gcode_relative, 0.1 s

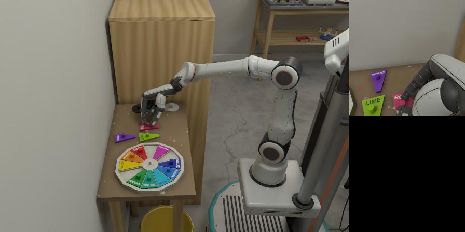R 622 -65 31, 20 57 -80, 95 -33 1, 1, tips 21 48 177, 23 80 179, 9 62 105, -14 58 94, -30 56 84. Camera 457 1069 881, 3 -81 -58, -100 -4 0

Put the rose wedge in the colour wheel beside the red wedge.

G91 G1 X0.0 Y0.0 Z0.0 A0.0 B0.0 C0.0 S0.2
M100 (thumb) 0.6 5.1 -2.0
M100 (index) 1.1 -3.6 -1.3
M100 (middle) 0.0 -0.5 -2.6
M100 (ring) 0.0 -0.1 -2.3
M100 (little) 0.4 -0.2 -2.0
